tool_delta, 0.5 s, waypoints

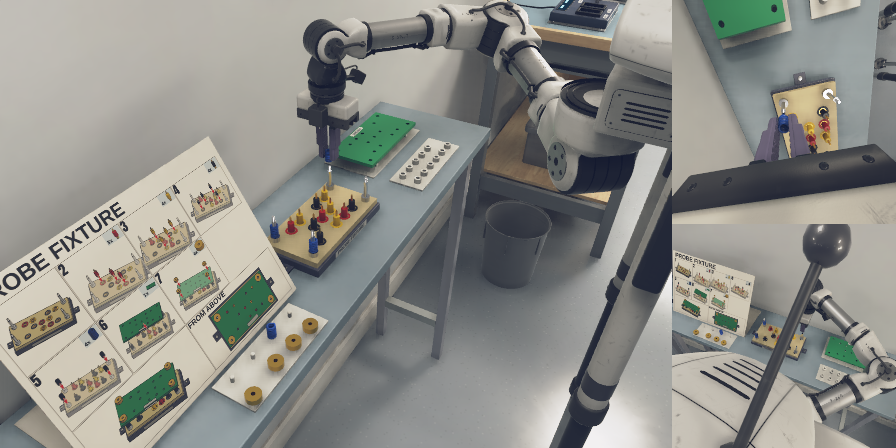R -21 595 998, 0 100 0, 86 0 -51, 14. Base. Camera 710, -1 61 79, 100 1 0

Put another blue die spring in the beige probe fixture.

R503501508500500500486 B500500500
